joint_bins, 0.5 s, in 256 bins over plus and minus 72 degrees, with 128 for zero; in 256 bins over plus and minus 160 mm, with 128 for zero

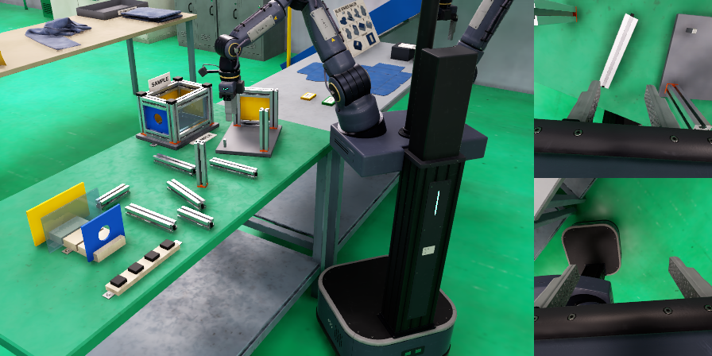R joints -14 -6 -12 105 -21 82 5, 333 -295 351, 0 0 -100, 0 -100 0, 110. L joints 4 32 -96 101 38 65 -45, 158 579 211, 0 -1 -100, 88 -47 0, 54. Torso joints 594. Base. Camera -1457 961 888, 83 -26 -49, -30 -95 0

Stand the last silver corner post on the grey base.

128 128 128 128 128 128 128 255 183 134 157 95 137 141 116 125 128 128 128 128
